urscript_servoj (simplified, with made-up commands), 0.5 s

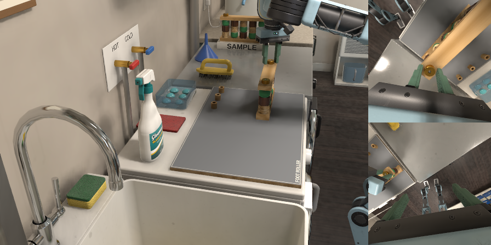R joints 132 20 -78 97 -69 106 -99, 428 -56 1173, 0 0 -100, 0 -100 0, 110. L joints 133 33 -110 103 105 -78 24, 488 151 1002, 0 0 -100, 65 76 0, 34. Torso joints 439. Base. Camera -92 1441 1509, 53 -69 -48, -80 -59 -3
right: servoj([2.3065, 0.3561, -1.3542, 1.6866, -1.2060, 1.8506, -1.7235])
right: rq_move(0)
left: servoj([2.3274, 0.5820, -1.9277, 1.7940, 1.8261, -1.3625, 0.4195])
left: rq_move(176)
set_torso([0.439])
set_base([0.000, 0.000, 0.0000])

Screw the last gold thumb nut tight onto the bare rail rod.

right: servoj([2.3115, 0.3552, -1.3507, 1.6851, -1.2041, 1.8543, -1.7222])
left: servoj([2.4154, 0.5537, -2.0366, 1.7947, 1.8960, -1.2874, 1.5671])
set_torso([0.437])
